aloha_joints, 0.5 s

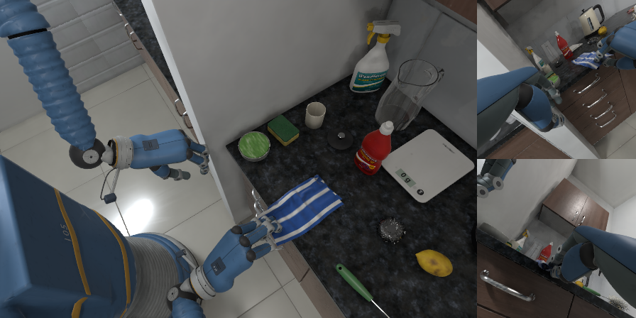R joints 73 56 56 132 -57 96 -65, 620 -257 11, 92 0 -38, 38 0 92, 0, tips 27 63 199, 43 81 200, 13 83 199, -18 68 90. L joints 138 7 44 142 40 64 -38, 513 24 34, 27 -4 -96, -95 17 -28, 34, tips 26 -45 198, 42 -105 200, 11 -104 199, -19 -64 106. Torso joints 135. Camera 488 -458 865, 17 46 -87, 85 -52 -10
[2.405, 0.129, 0.776, 2.482, 0.707, 1.117, -0.662, 0.22, 0.026, -0.045, 0.198, 0.042, -0.105, 0.200, 0.011, -0.104, 0.199, -0.019, -0.064, 0.106, 1.273, 0.973, 0.980, 2.306, -0.987, 1.677, -1.141, 0.00, 0.027, 0.063, 0.199, 0.043, 0.081, 0.200, 0.013, 0.083, 0.199, -0.018, 0.068, 0.090, 0.135]

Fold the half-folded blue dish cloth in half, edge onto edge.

[2.405, 0.130, 0.776, 2.482, 0.707, 1.116, -0.663, 0.22, 0.026, -0.044, 0.198, 0.042, -0.105, 0.200, 0.011, -0.105, 0.199, -0.019, -0.065, 0.106, 1.551, 1.088, 1.136, 2.507, -0.260, 1.443, -1.334, 0.00, 0.030, 0.098, 0.184, 0.037, 0.064, 0.193, 0.010, 0.068, 0.191, -0.018, 0.068, 0.090, 0.135]
